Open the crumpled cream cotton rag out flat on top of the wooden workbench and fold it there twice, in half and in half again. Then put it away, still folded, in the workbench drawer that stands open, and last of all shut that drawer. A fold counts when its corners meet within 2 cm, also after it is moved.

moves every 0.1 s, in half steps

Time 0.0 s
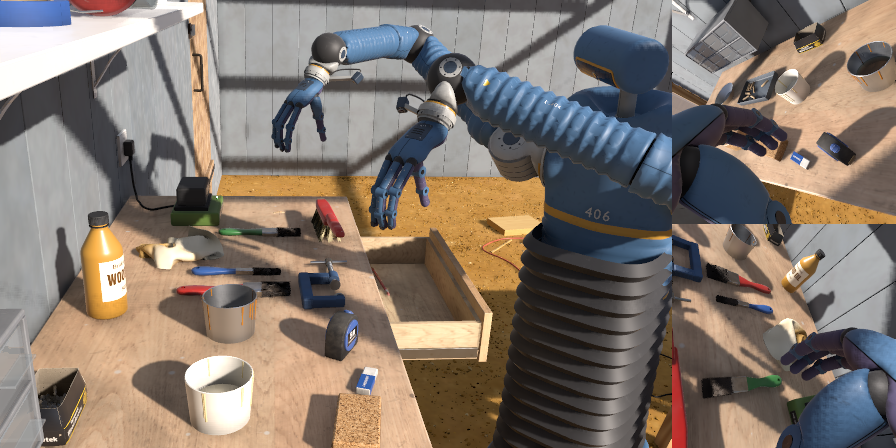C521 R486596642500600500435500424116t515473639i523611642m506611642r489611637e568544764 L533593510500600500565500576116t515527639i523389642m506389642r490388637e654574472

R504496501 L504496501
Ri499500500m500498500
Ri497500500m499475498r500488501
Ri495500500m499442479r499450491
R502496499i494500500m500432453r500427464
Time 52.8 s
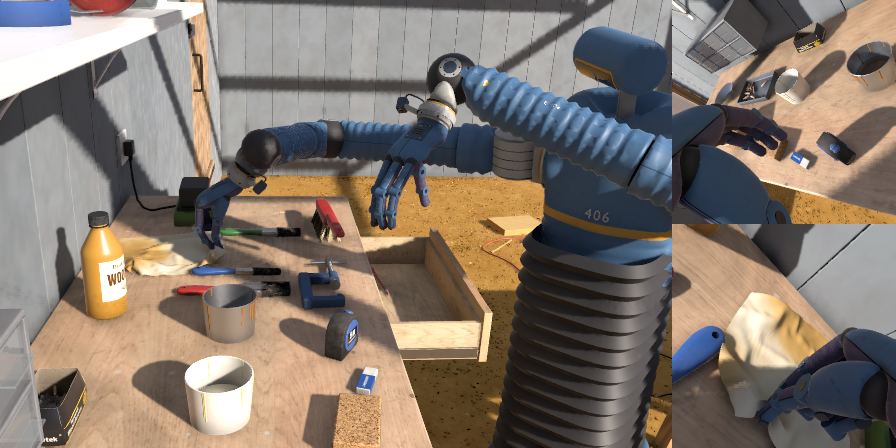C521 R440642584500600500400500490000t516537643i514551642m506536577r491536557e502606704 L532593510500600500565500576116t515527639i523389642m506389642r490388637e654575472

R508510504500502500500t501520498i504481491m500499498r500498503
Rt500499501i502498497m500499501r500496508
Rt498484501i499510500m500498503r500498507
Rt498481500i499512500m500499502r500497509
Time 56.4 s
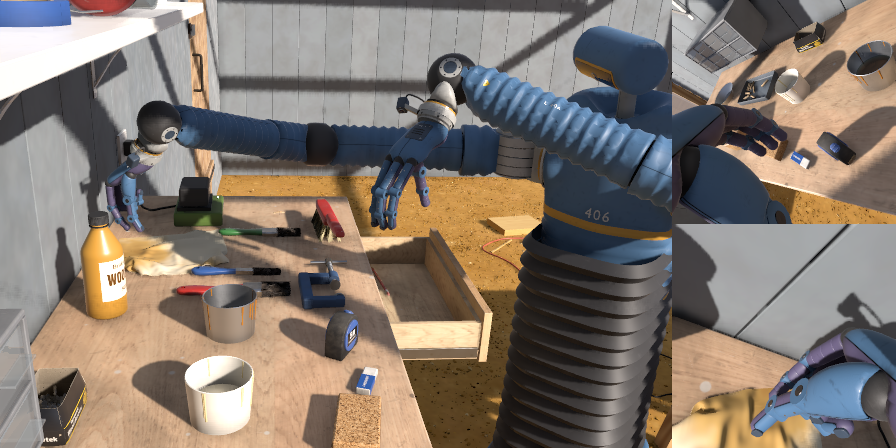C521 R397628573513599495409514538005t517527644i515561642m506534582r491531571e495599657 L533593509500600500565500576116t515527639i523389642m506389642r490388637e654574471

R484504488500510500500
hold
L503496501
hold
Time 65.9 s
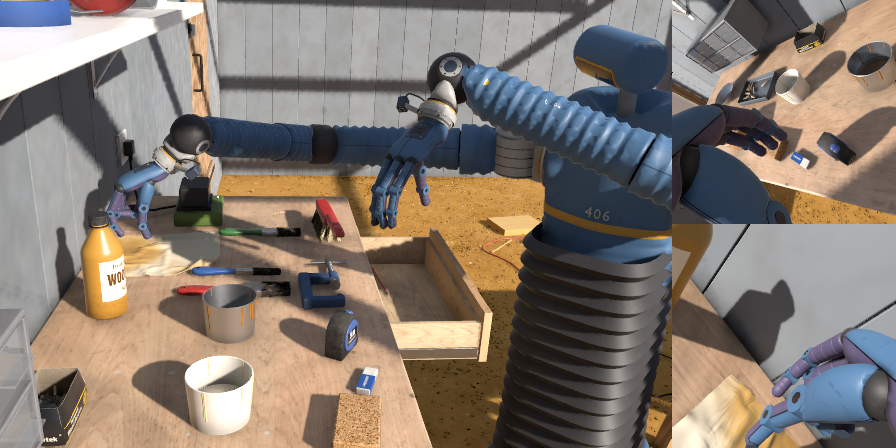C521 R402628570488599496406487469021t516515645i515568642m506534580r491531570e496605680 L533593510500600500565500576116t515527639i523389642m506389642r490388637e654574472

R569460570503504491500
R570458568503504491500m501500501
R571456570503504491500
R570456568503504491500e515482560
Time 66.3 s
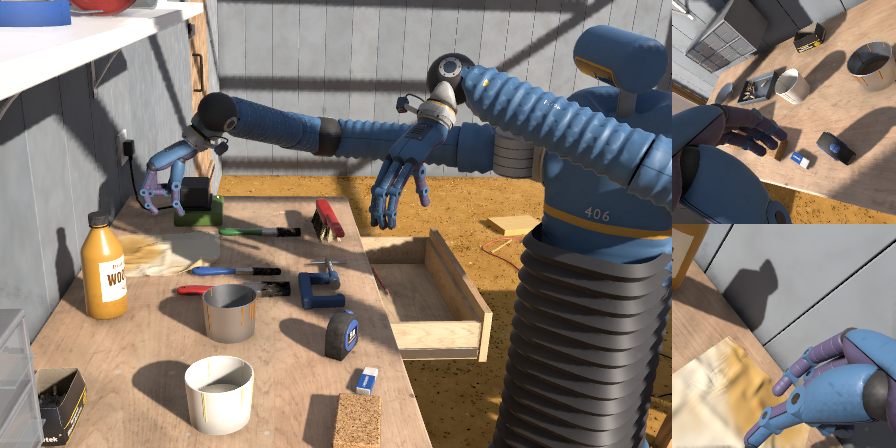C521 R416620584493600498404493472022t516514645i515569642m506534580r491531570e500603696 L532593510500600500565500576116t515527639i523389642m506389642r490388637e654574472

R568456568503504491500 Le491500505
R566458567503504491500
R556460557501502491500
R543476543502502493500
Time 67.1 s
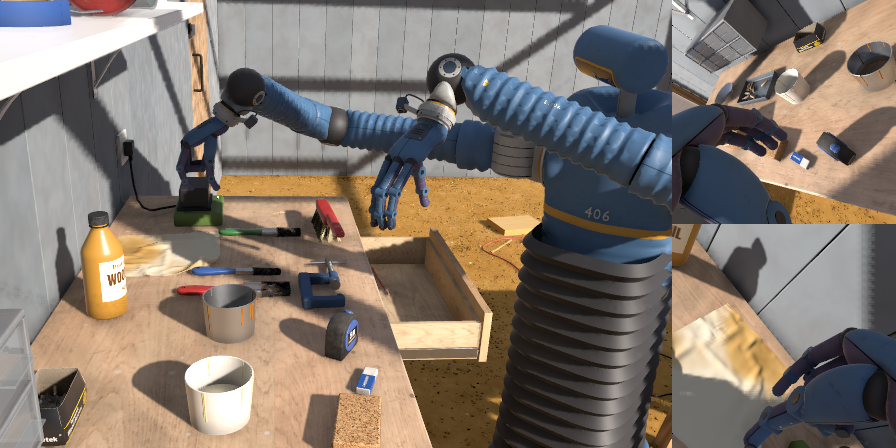C521 R431612600500600500403500474022t516514645i515569642m506534580r491531570e505599712 L532593510500600500565500576116t515527639i523389642m506389642r490388637e655574472

hold
R502504508t499503500i500497500
R500520519499498504500t499506500i500494500
R495546535497494509500t498509499i500491500
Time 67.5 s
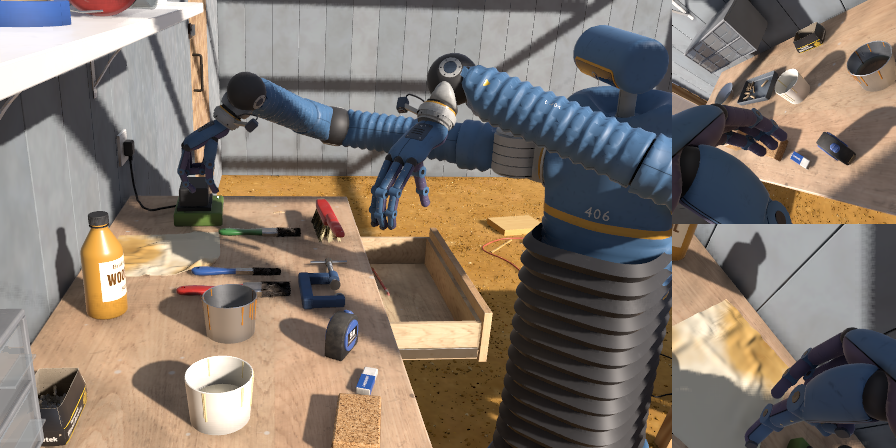C521 R430615602497600500404497473016t517518645i515565642m507534580r491531570e506599714 L533593510500600500565500576116t515527639i523389642m506389642r490388637e655574471

R492570553494492514500t498501500i500498500 L503496501
R489584564495492516500t498504500i500496499m500500498r500500497
R491586562495492516500t499501499i500498500m500500501r500500501
R494580546495492512500t499500499i500499500r500500501
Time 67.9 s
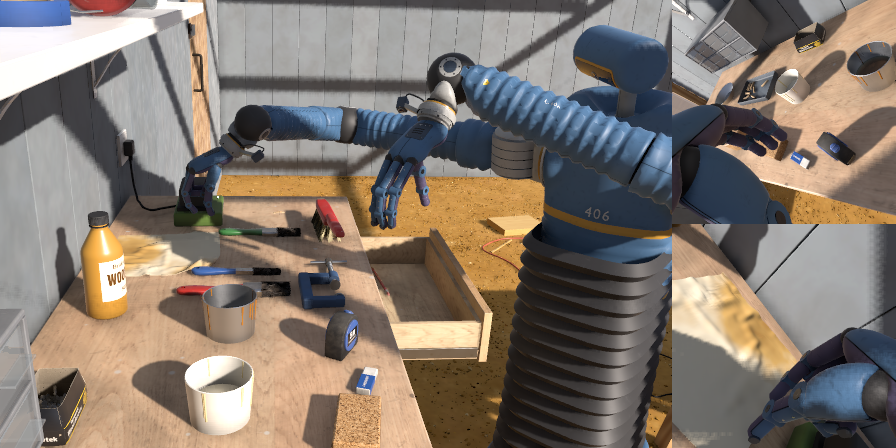C521 R427634614486599496406486468010t517522644i515560642m506535580r491531570e515601731 L533593510500600500565500576116t515527639i523389642m506389642r490388637e655574472

R497570528496496508500t499504499i500497499m500500499r500500499
R500552513t499501499i500499500m500499501r500500501 L504498499
R503534503r500500501
R497518505t499503499i500497500m500499500r500500499 L504496499
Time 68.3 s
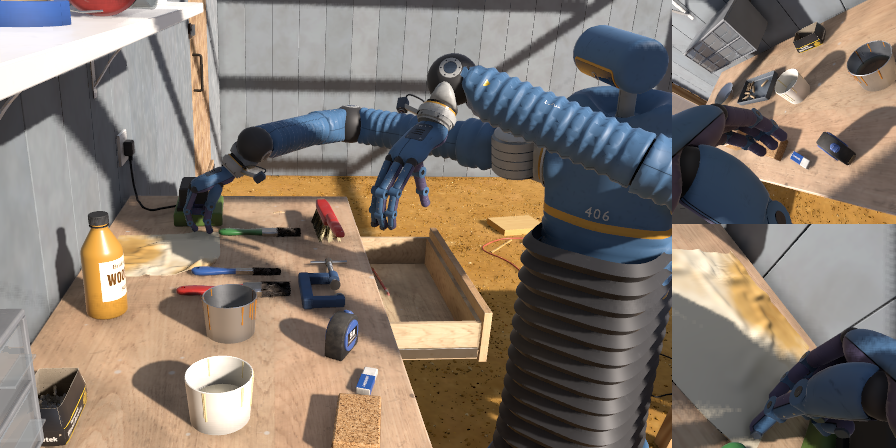C521 R426645617484599494407483467007t517526644i515560642m506535580r491531571e518601736 L533593510500600500565500576116t515527639i523389642m506389642r490388637e655574471

R485504513t499499499i500499501m500500502r500500499
R479498519t498498499i500499500r501500500
R478498522t497496499m500499501r500500501 L503496501
R482488516t497493500i500502500
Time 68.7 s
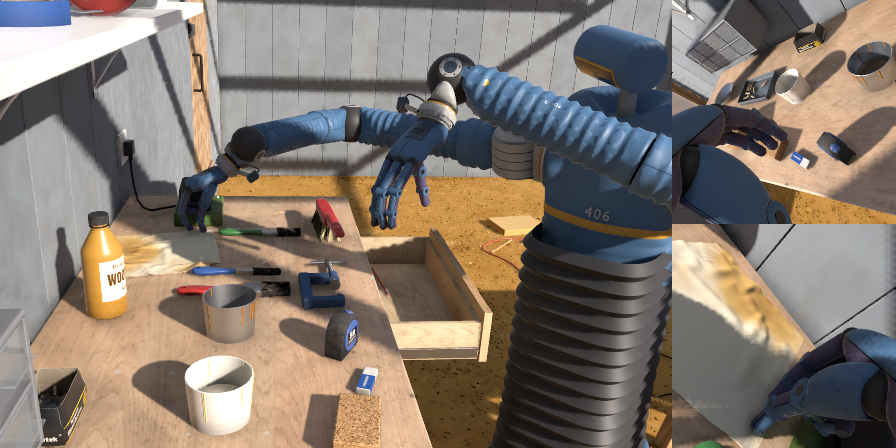C521 R422645621485599494407484467004t517527644i515558642m506535581r492531570e519601736 L533593510500600500565500576116t515527639i523389642m506389642r490388637e655574471

R492472509t497492499
R503446497499502498500t497494500m500499500
R512418486503508495500t499494500i500504500
R524408469503516491500t499496500
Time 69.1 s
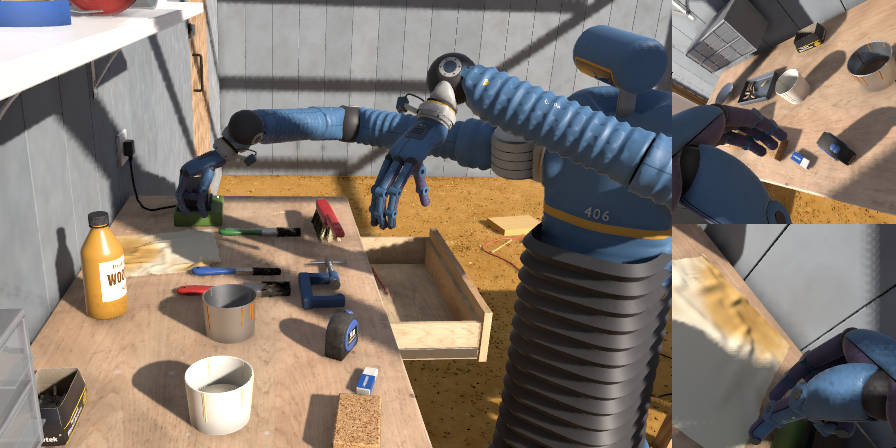C521 R422633619487599495405486470013t516520644i516562642m506534581r491531570e517601734 L533593510500600500565500576116t515527639i523389642m506389642r490388637e655574471

R533418452504524486500t500494499i500506500
R538434442504530486500t499493499i499507500
R544452433503532489500t499493499e455498418
R546462428501534491500i500503500
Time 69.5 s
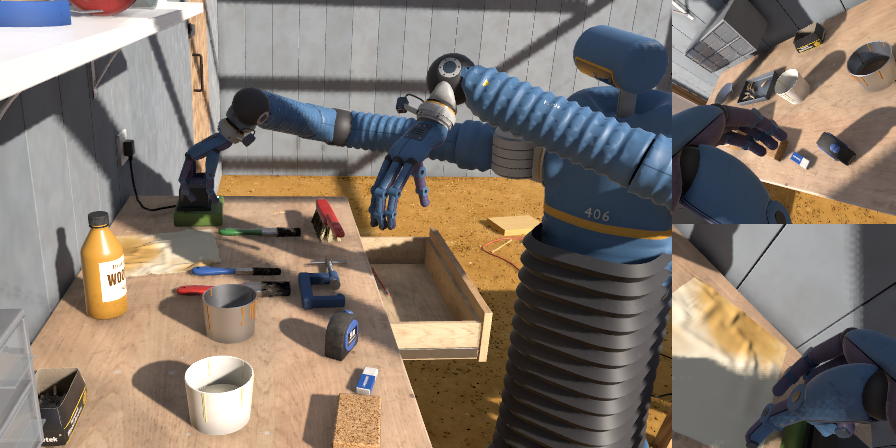C521 R431621607496600499400496492020t516517644i515570642m506534581r491531570e509601721 L532593510500600500565500576116t515527639i523389642m506389642r490388637e654574472

R546466428502534493500
R541474438502530493500
R531480454501522496500
R519486475501512497500
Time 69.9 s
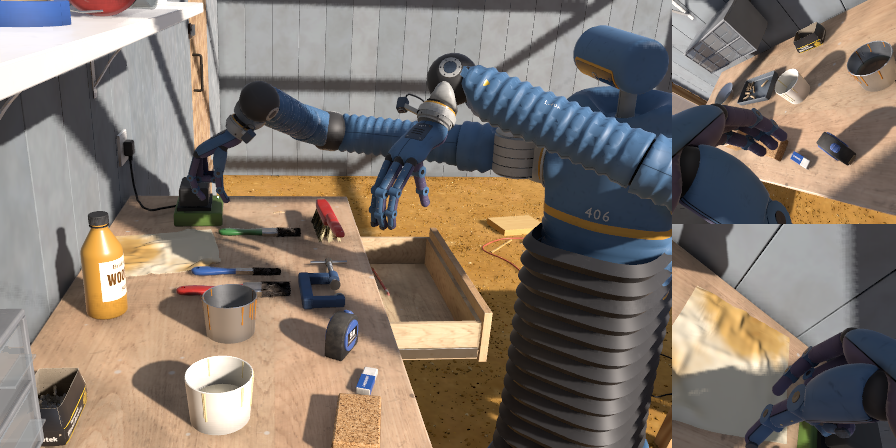C521 R438617595500600499401500511021t516516644i515570642m506534581r491531570e503601706 L533593510500600500565500576116t515527639i523389642m506389642r490388637e654574472

R510492491
R504496499500502500500m500501501
hold
hold
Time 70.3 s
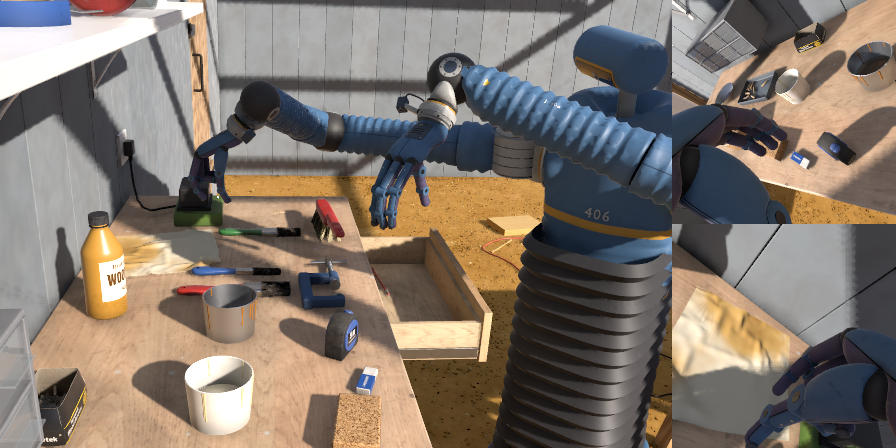C521 R438617595500600500401500513021t516516644i515570642m506534581r491531570e502601704 L533593510500600500565500576116t515527639i523389642m506389642r490388637e654574472

R503504491500506500500t499501499i500496500m500501500
R503518478499512498500t499504499i500496499m500501499r500500499
R504536459499520496500t499500499i500499500m500501500r500500501
R504548446499528496500t499498499i500499500r500500501e481512435
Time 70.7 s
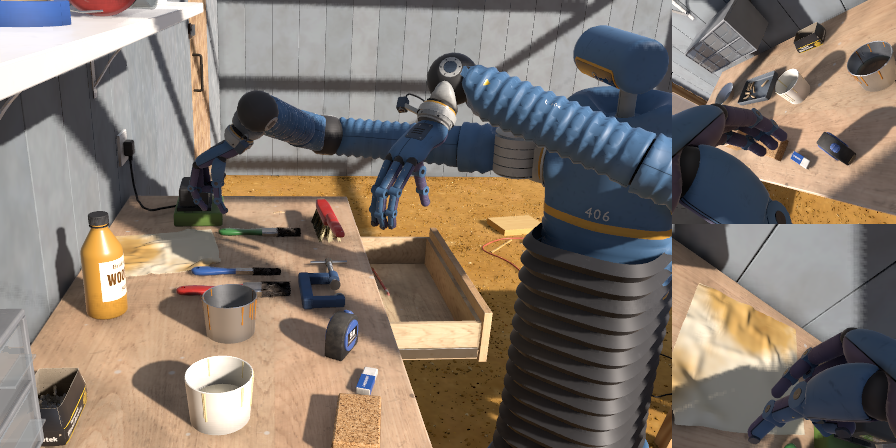C521 R439623588502600499403502524015t516521644i515567642m506535581r491531570e500602698 L533593510500600500565500576116t515527639i523389642m506389642r490388637e654574472

R505554437499532496500t499495499r500500501 L504498499
R505554437499534496500
R505556444499530496500
R504556454499524496500
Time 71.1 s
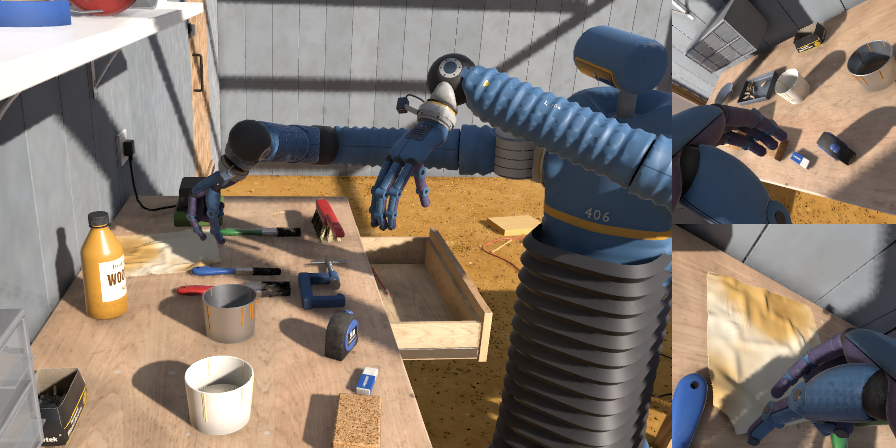C521 R439636576505600497411506545016t516520644i515566642m506535581r491531571e497606684 L533593509500600500565500576116t515527639i523389642m506389642r490388637e654574471

R504552473499516498500 L503496503
R503544489500508500500
R501532497e500510494
R502520499t499499499i500498500
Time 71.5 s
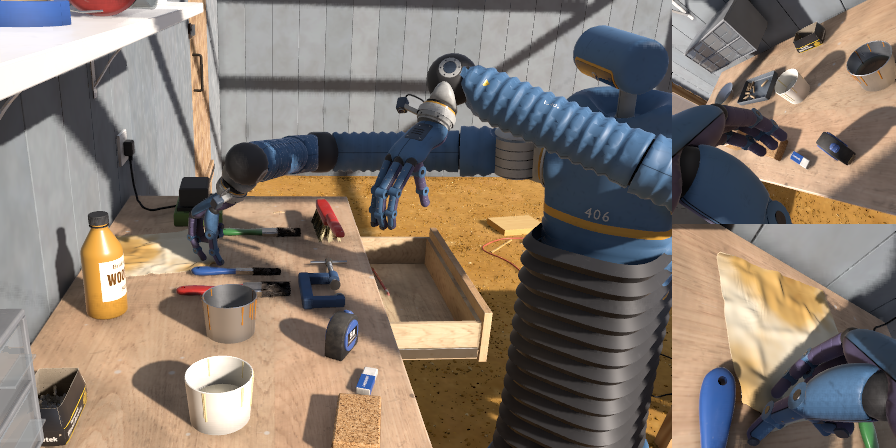C521 R439645573505600497414506550016t516520644i515566642m506535581r491531571e496610679 L533593510500600500565500576116t515527639i523389642m506389642r490388637e654574472

R503508501500500500500t499503500m501499499r500500499
R499500503499500498500t499508500i500493498m501499497r500500498
R497498503499500496500t499517500i501485495m501500496r500500496 L502496499
R497498503499500496500t500527498i502477491m500500496r500500496
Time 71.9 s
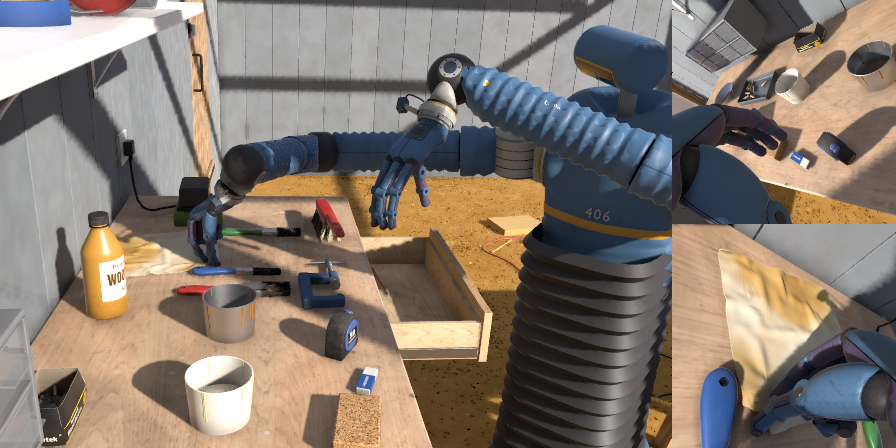C521 R438646573507600496414508550000t517531645i516555639m506535579r491531568e497610680 L533593510500600500565500576116t515527639i523389642m506389642r490388637e654574472

R499496503t499517499i501486496m500500496r500500496
R501496502497500497500t499506499i500497500m500500497 L504496501
R499494504492500488500t499501500i500501502m500499498r500500499
R494494506486500477500t498495500i499505503m500499501r500500503
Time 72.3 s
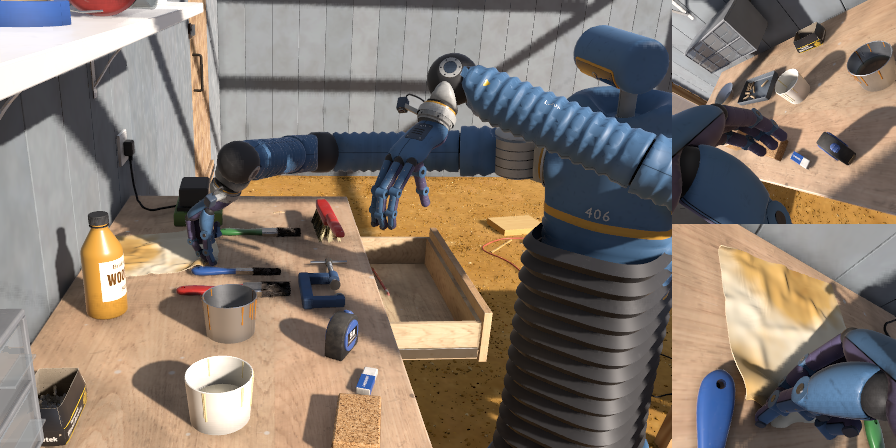C521 R438646574514599492415516550000t517536645i516551639m506536577r491531565e497610680 L533593510500600500565500576116t515527639i523389642m506389642r490388637e654574472

R492492507483500472500t498488500i499509504m500499502r500500505
R492492507482500470500t498491500i499506503r500500505
R494492506482500470500t499494499i499506502m500499502
R494496506482500470500t499498500i499504502
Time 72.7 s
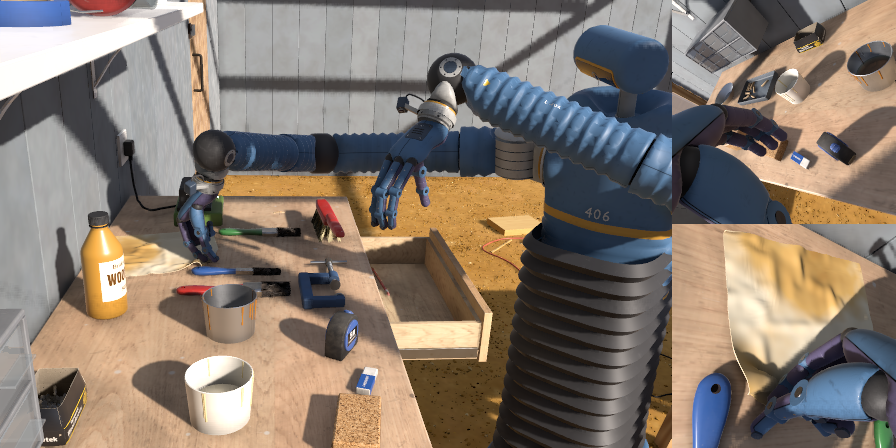C521 R437645574535591480421541546005t516526644i515556641m506535580r491531570e497611681 L533593510500600500565500576116t515527639i523389642m506389642r490388637e654574472

R494496506485500473500i499504502
R495496504489500478500i499505502
R499498503492500488500
hold
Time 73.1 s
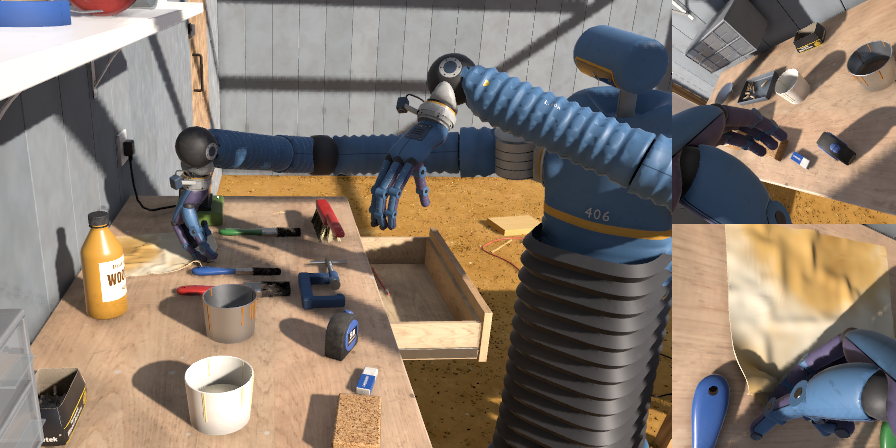C521 R436644575547584473427554542005t516525645i515556642m506534580r491531571e497612681 L533593510500600500565500576116t515527639i523389642m506389642r490388637e654574472

Ri499505501
Ri499506501
R504496499t499498500i499508501
R504488499t499497500i499509502e496492489
R504476501503498501500t499498500
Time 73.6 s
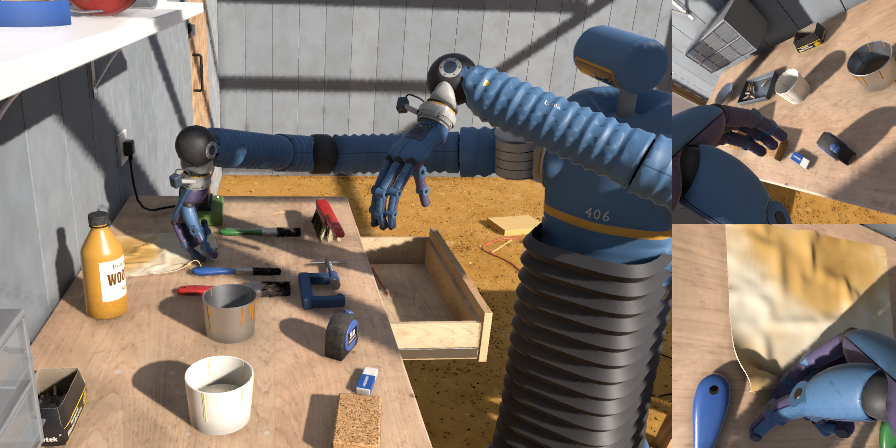C521 R436643575547584473427554542010t516523645i515562643m506534580r491531571e497612681 L533593510500600500565500576116t515527639i523389642m506389642r490388637e654574472

R503464503504496507500t499496500i500509501
R506458504504492513500i500502500
R508460510507486521500i501498499
R511468513511482528500i501496499
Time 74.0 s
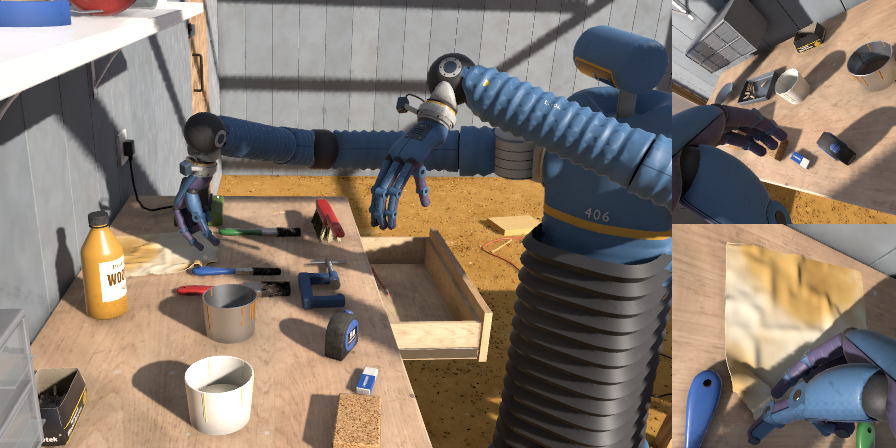C521 R436636577538590480418543538014t516521645i515566643m506534580r491531571e497609682 L533593510500600500565500576116t515527639i523389642m506389642r490388637e654574472

R511474515512480532500
R511474513512480532500
R509474516512480532500
R509476516512482530500 L503496501
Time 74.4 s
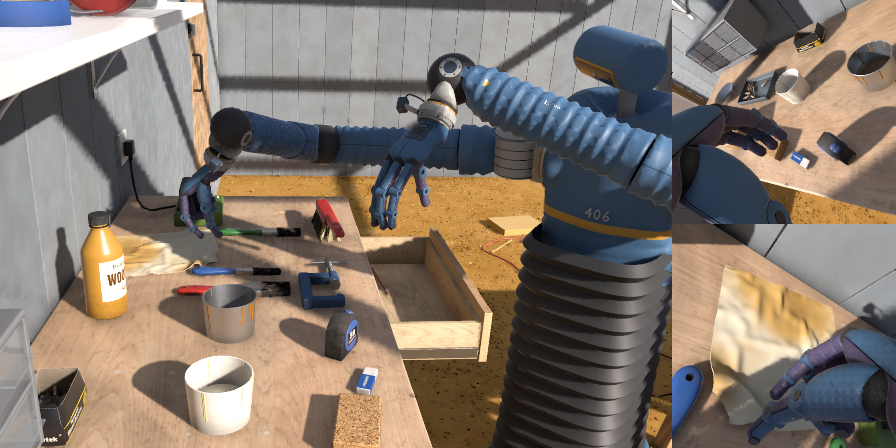C521 R437632581518598493406519528013t516521645i516564642m506534580r491531571e498606688 L533593510500600500565500576116t515527639i523389642m506389642r490388637e654574472

R510482511509486522500
R507486508507490517500
hold
R504494501501498502500t499499499i499499500m500501501
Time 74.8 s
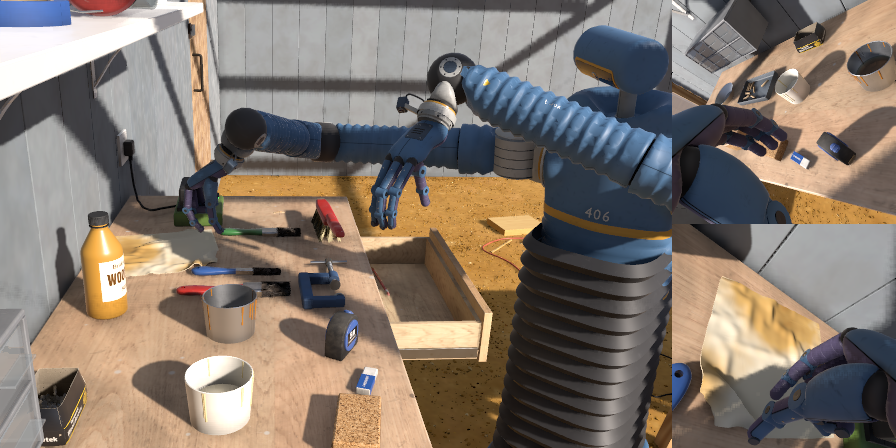C521 R437631582509600498403509523013t516520645i515564642m506534580r491531571e498606691 L533593510500600500565500576116t515527639i523389642m506389642r490388637e654574472

hold
hold
R503500495501506502500t499497499i500501500
R503506489501514502500t499496499
R503514478501522502500e493504465
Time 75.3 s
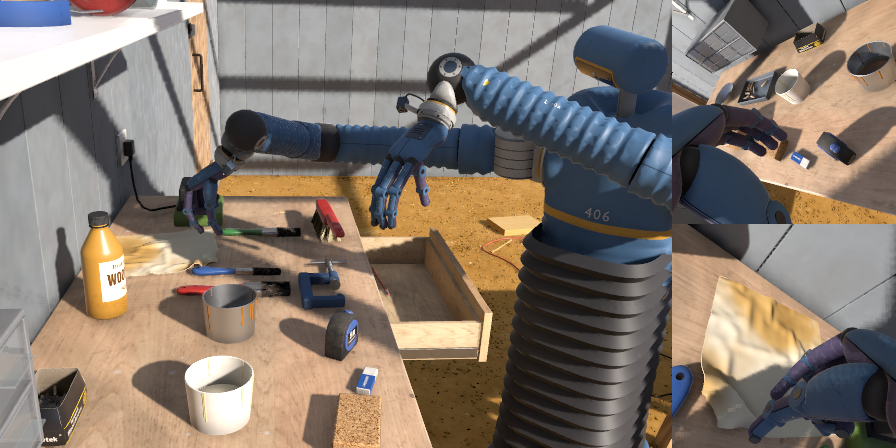C521 R437632581508600498404508527013t516522644i515565643m506534581r491531571e498606689 L533593510500600500565500576116t515527639i523389642m506389642r490388637e654574472

R504520473501530502500
R506524473501530502500t499496499
R505532475501526502500
R503536484500518500500
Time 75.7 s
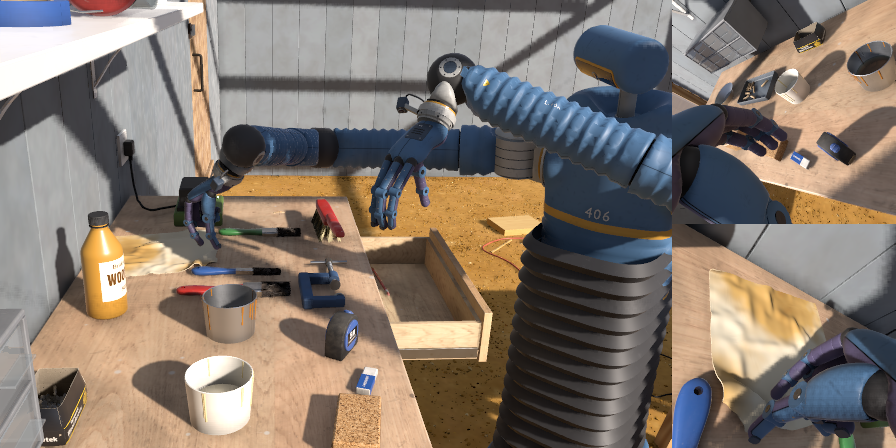C521 R437638576506600496412507546013t516521644i515565643m506535581r491531571e497608681 L533593510500600500565500576116t515527639i523389642m506389642r490388637e654574472

R502540493500510500500
R502532499
R503522501t499499499i500498500
R501506502
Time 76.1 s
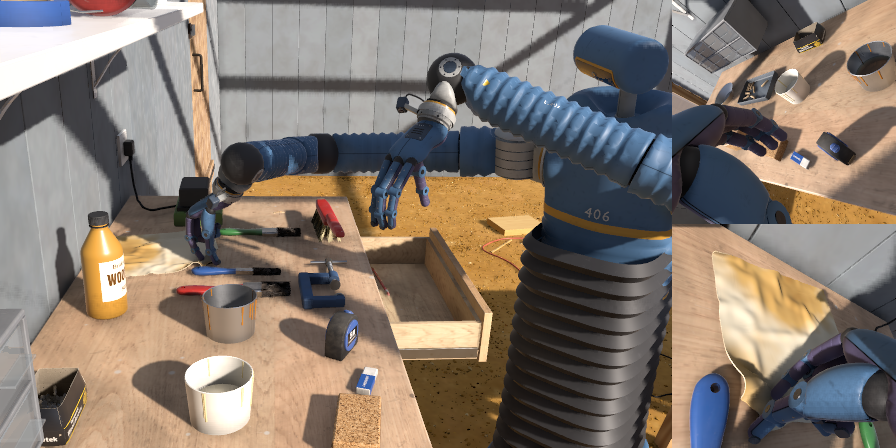C521 R437645575506600496414507550013t516522644i515564642m506535581r491531571e497611680 L533593510500600500565500576116t515527639i523389642m506389642r490388637e654574472

R499500503499500498500t499501499i500498500
R499500503499500496500t499501500
R497500503499498496500t498505500i500495499m501500498r500500499
Rt498498500i500498500m501500500r500501500
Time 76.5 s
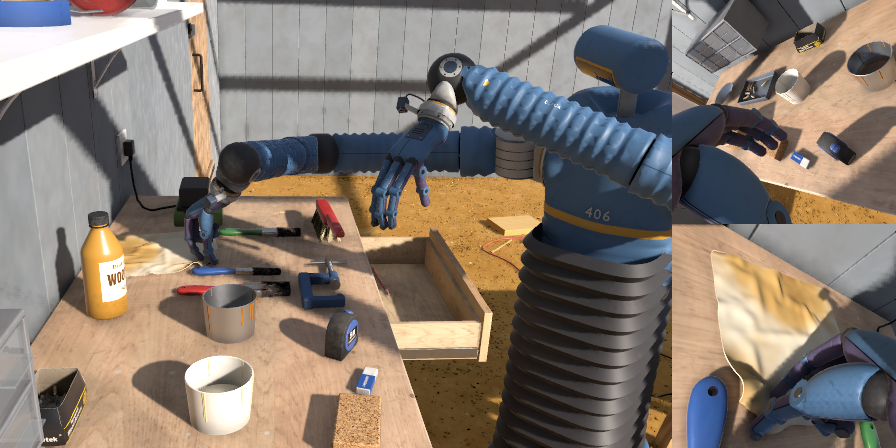C521 R436646575508600496414509550008t516525644i515561641m506535580r491531570e497611680 L533593510500600500565500576116t515527639i523389642m506389642r490388637e654574472

R501498502497500497500t499499500i500500501r500500501
R501496502492500488500t499501500i500501501r500500501
R497496503486500477500t499507500i501497499m500500498r500500498e499500498
R493496504484500469500t499511500i501493498m500500496r500500496
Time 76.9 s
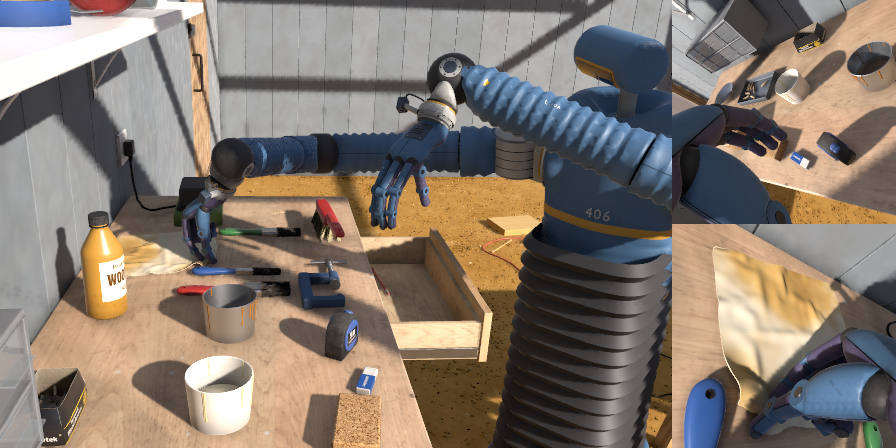C521 R436645575516598490415519549005t517527645i515559641m507535580r491532571e497611681 L533593510500600500565500576116t515527639i523389642m506389642r490388637e654574472

R494494506481500468500i501493498
R494494506481500468500i500496499m500500496r500500496
R494494506482500470500t498502499i499499500
R496494506484500476500t498499500i499501501m500499498r500500499
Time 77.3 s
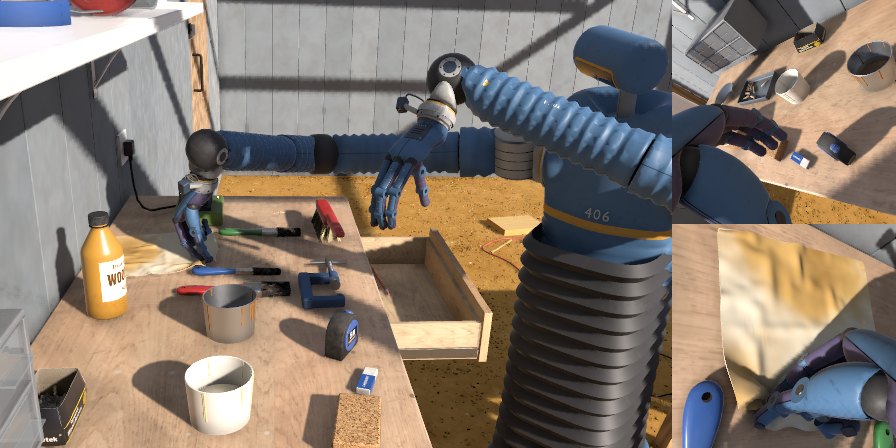C521 R435645576538590478423544545000t517534645i516553640m506536577r491532565e497612681 L532593510500600500565500576116t515527639i523389642m506389642r490388637e654574472

R496492506488500483500t498494500i499503502m500499501r500500503
R496492506500500500500t498492500i499504502m500500502r500500505
R493490504510500518500m500500502
R493488504516500529500i500502501m500499502
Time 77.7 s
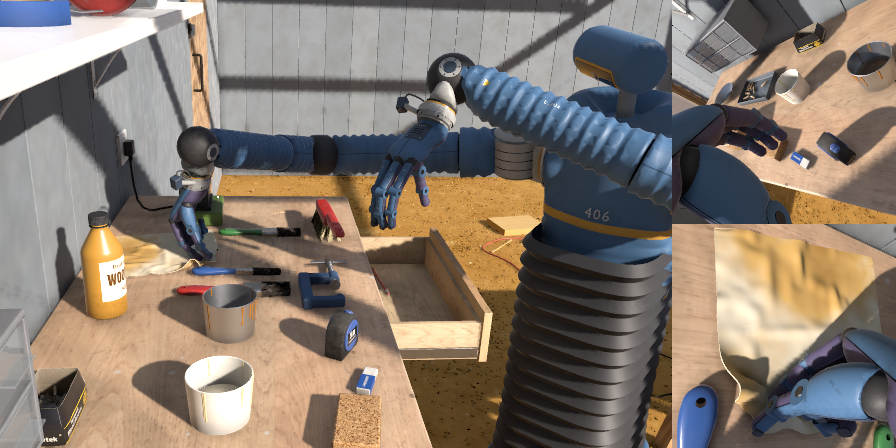C521 R433644577540589477423546545004t516527645i515557642m506535579r491532570e497612681 L533593510500600500565500576116t515527639i523389642m506389642r490388637e654574472

R494488506518500530500t499498500
R492490507517500528500e498488494
R492494507516500529500
R492496507516500529500
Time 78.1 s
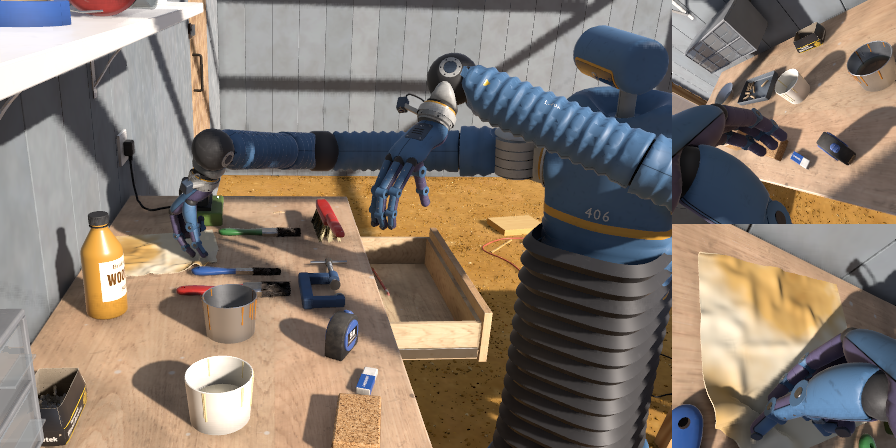C521 R430644579520597488416523549006t516525645i515558643m506534580r491532570e497609682 L533593510500600500565500576116t515527639i523389642m506389642r490388637e654574472

R494496506517500528500
R493498504512500519500
R493500504506500511500
R494502506500500500500
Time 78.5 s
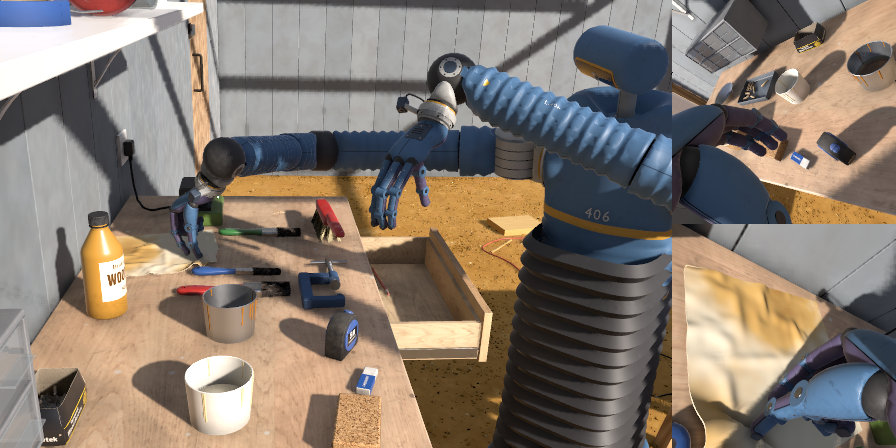C521 R427644580505600497414506550006t516525645i515558643m506534580r491532570e497609682 L533593510500600500565500576116t515527639i523389642m506389642r490388637e654574472

R496504506496500493500
hold
hold
hold
hold
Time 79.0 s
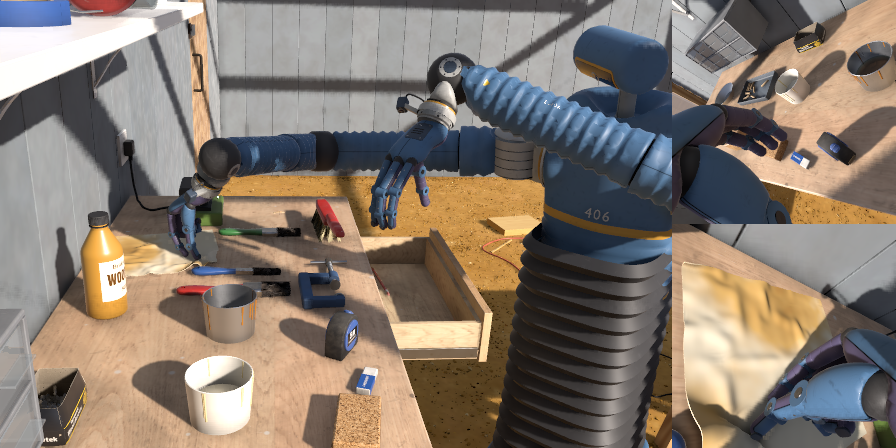C521 R426645581509600495414510550006t516525645i515558643m506534580r491532570e497610682 L533593510500600500565500576116t515527639i523389642m506389642r490388637e654574472

R504484499t499497500i500504500
R508472498t499495500i500505500
R518466492
R532470483501500502500
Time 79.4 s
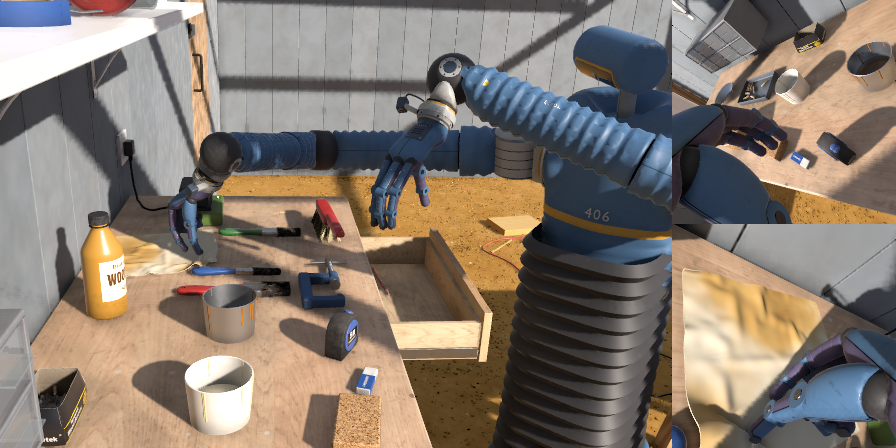C521 R427641580509600495414510550011t516522645i515562643m506534580r491532570e497609682 L533593510500600500565500576116t515527639i523389642m506389642r490388637e654574472

R546482473
R551496469501500502500e496500482
R541514476503500501500e498504488
R525524488e499512492
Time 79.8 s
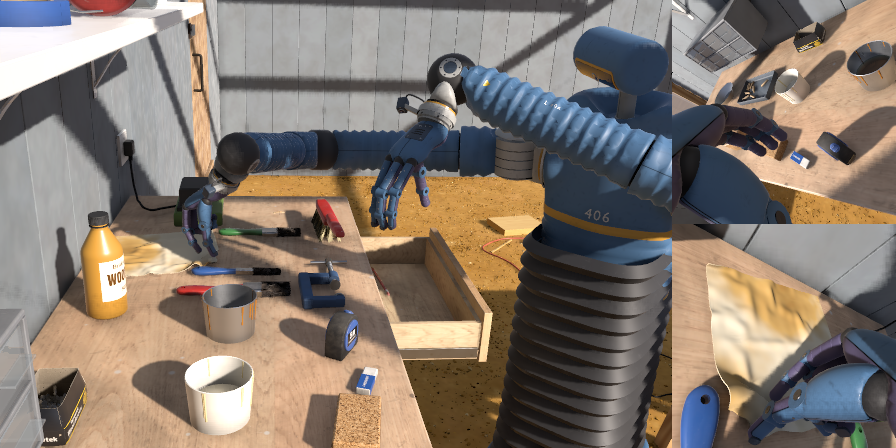C521 R436641575507600496414508550012t516521645i515563643m506534580r491532570e496608680 L533593510500600500565500576116t515527639i523389642m506389642r490388637e654575472

R511524496t499499499m500501501e501514496
R504518501t499501499i499498500e501512496
R501506502t499505499i499494499
R499500503497500499500t499505500i500495500m501500500
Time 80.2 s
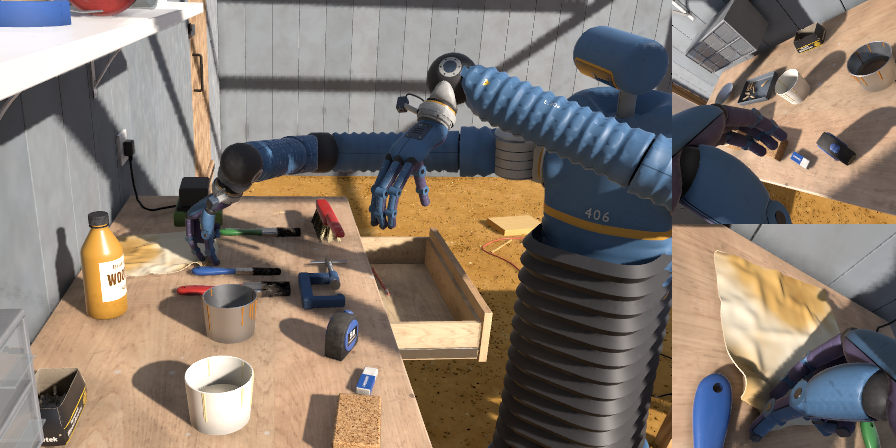C521 R437645574507600496414508550008t516525644i515561642m506534581r491532570e497610680 L533593510500600500565500576116t515527639i523389642m506389642r490388637e654574472

R497500503497500497500i500495500
R497500503499500496500t499507500i501494498m500500499
R497498503499500496500t500516499i502487495m500500496r500500497
R497498503t500522498i502483493r500500496
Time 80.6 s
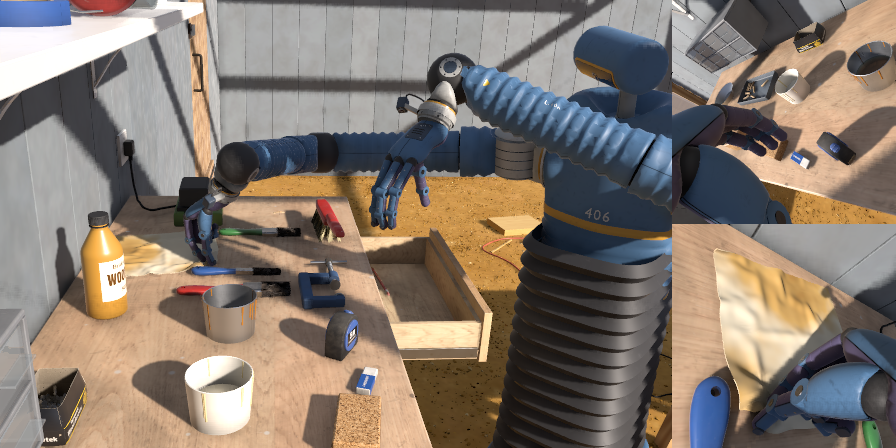C521 R436646575509599495414511550000t516532644i516552640m506535579r491532569e497610680 L533593510500600500565500576116t515527639i523389642m506389642r490388637e654574472

Rt500516498i501489496m500500496
R501496502497500497500t499509499i500495499m500500496r500501496
R499494503491500486500t499506499i500498500r500501496
R495494504486500475500t499503500i500499501m500500496
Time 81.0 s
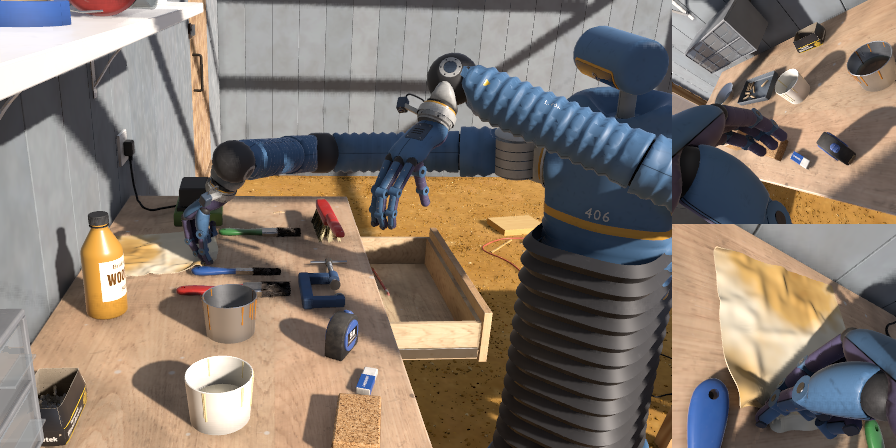C521 R436646575514599492415516550000t516536644i516548639m506536577r491533564e497610681 L533593510500600500565500576116t515527639i523389642m506389642r490388637e654574472

R496494506483500472500t499502500i500500501r500501497
R496494506483500472500t499501500i500501501m500500496
R496494506484500471500t498500500i499501501m501499497r500501500
R495494504485500473500i499501501m501498498r500499503
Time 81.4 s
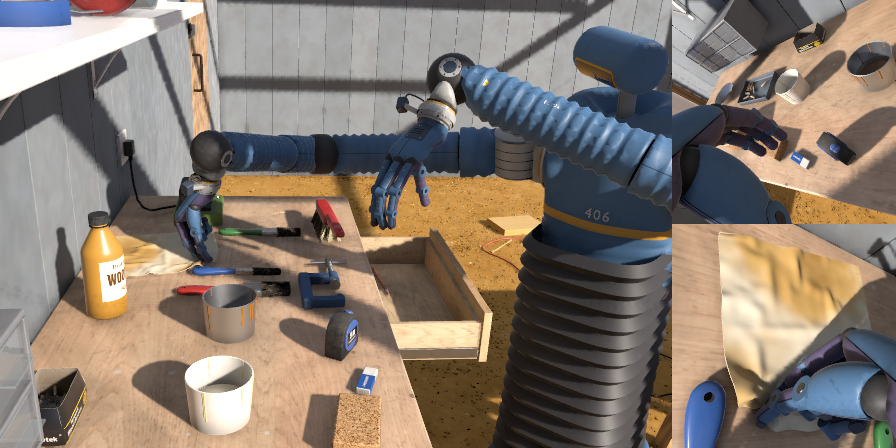C521 R435645575535592480421540546000t516536644i516550641m506537575r491534561e497612681 L533593510500600500565500576116t515527639i523389642m506389642r490388637e654574472

R495494504486500475500t498499500m501498499r500499504
R497496503487500479500i500501500m500498500r500499504
R501496502492500488500i500501500m500499501r500499503
Rm500499501r500499503
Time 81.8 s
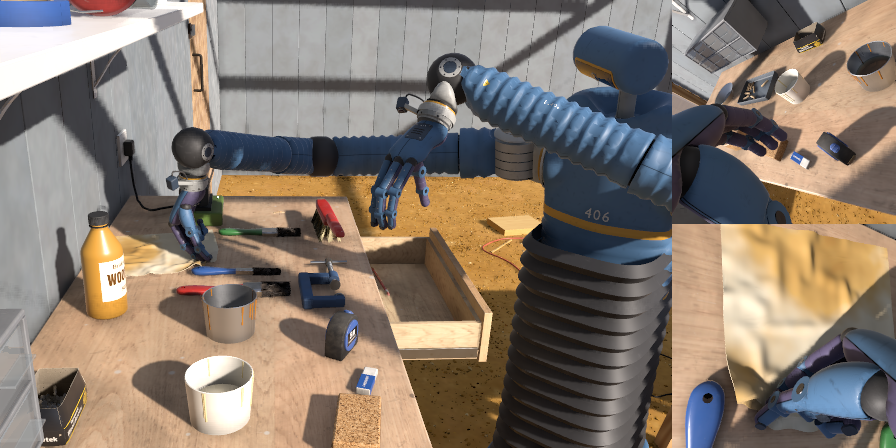C521 R435645576548583472428555542000t516534644i515550641m506535576r491532566e497613680 L532593510500600500565500576116t515527639i523389642m506389642r490388637e654574472

Rt499496500i500503501m500500503r500499504
R503494501500500500500t499499500i500500501m500499504
Rt499503499i500497501m500499503
R502496499t498503499i499496500r500500501
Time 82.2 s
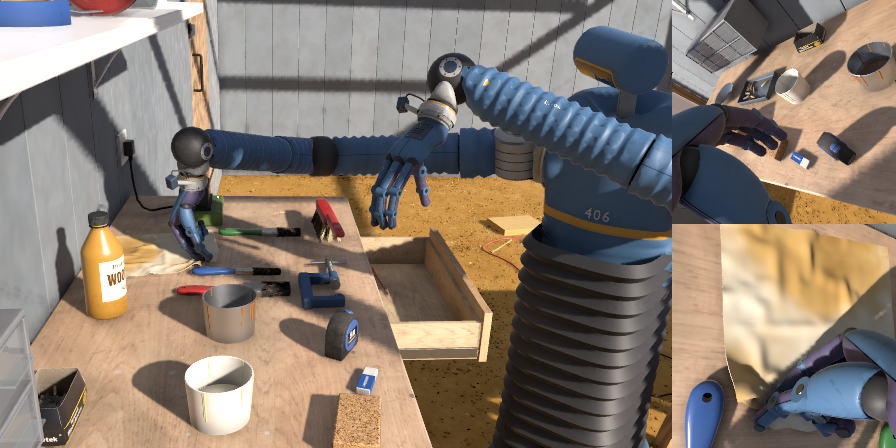C521 R435645576548583472428555542000t517533644i516551643m506534579r491531570e497613680 L533593510500600500565500576116t515527639i523389642m506389642r490388637e654574472

Rt498503499i499495500
Rt498504499i500494499
Rt498505499
Ri501493499
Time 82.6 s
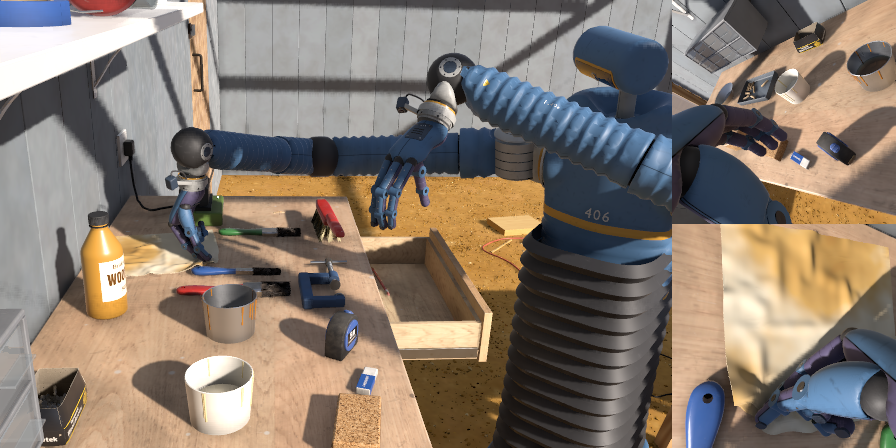C521 R435645576548583472428555542000t516535644i515547644m506535579r491531570e497613680 L533593510500600500565500576116t515527639i523389642m506389642r490388637e654574472

Rt499505499
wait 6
Rt499507499i502489495m500499500r500500499
Rt500517498i504480490m500500497r500501497
Rt501529495i506471483m500500496r500500496
Rt501533493i507469481m500500496r500500496
Rt501533494m500500496r500501496
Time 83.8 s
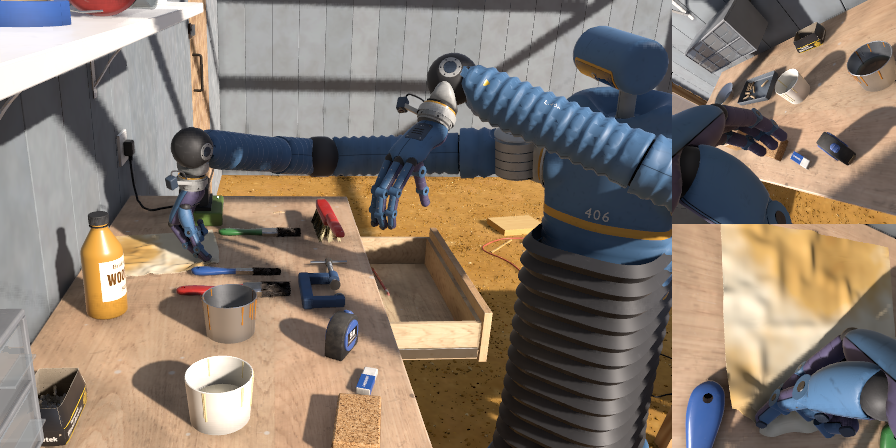C521 R435645575548583472428555542000t517536643i515544643m506535577r491532567e497613680 L533593510500600500565500576116t515527639i523389642m506389642r490388637e654574472

Rr500501496
Rm501500496r500501497
Rt501532493r500501497
R504494501501500502500r500501497
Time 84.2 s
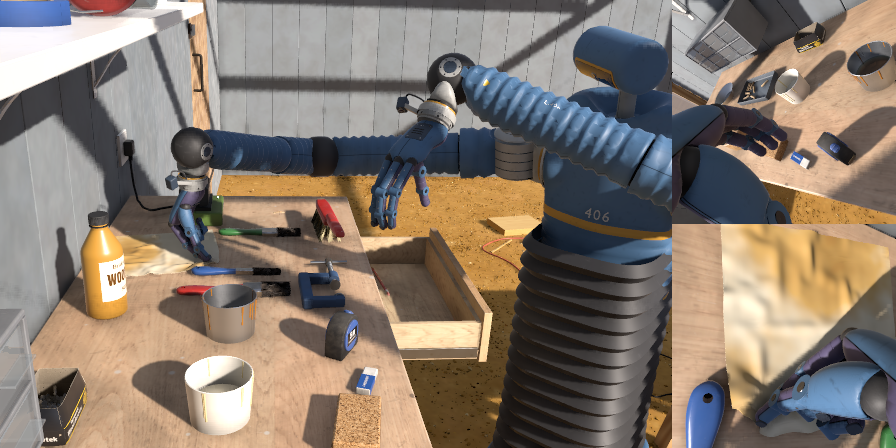C521 R435645575548583472428555542000t517536644i515545643m507535576r491533562e497613680 L533593510500600500565500576116t515527639i523389642m506389642r490388637e654574472

R504490501504500507500m500500496r500501497
R506484498509500514500r500501497
R510478497512500524500m500500496r500501498e499488496
R511474496516500529500m500500496r500502498e499484496
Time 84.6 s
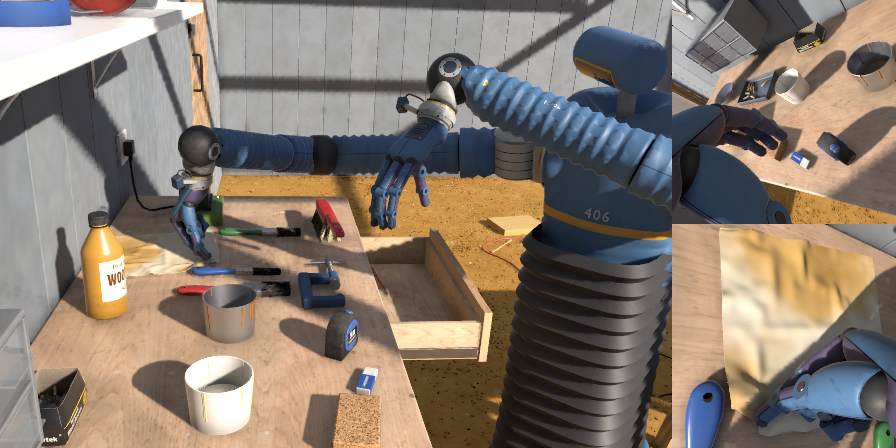C521 R435643575540589477423546545000t517536643i515545643m507536575r491535558e497612681 L532593510500600500565500576116t515527639i523389642m506389642r490388637e654574472

R511470496519500532500e497482490
R511476494517500528500m500500496
R507480496513500521500t499510499i502490494r500499502
R506486498507500515500t499508499i502493495r499500500
